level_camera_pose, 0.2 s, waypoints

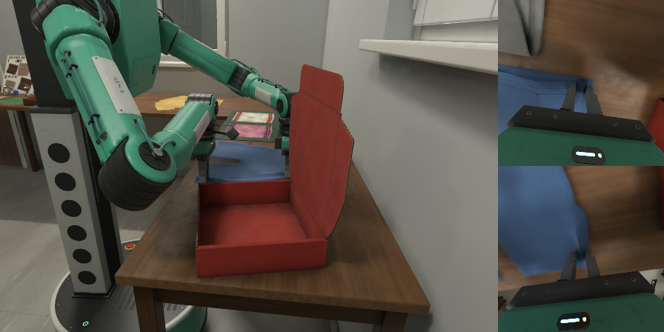R -124 390 842, 0 100 1, -12 1 -99, 19. L 129 389 892, 1 100 0, -12 0 -99, 20. Base. Camera 404, 1 39 92, 100 -2 0
R469598461500600501488501401019 L532597473501600500488500401020 B500500500

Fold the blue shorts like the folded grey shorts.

R469598461500600501488501401014 L532598474500600500489500401013
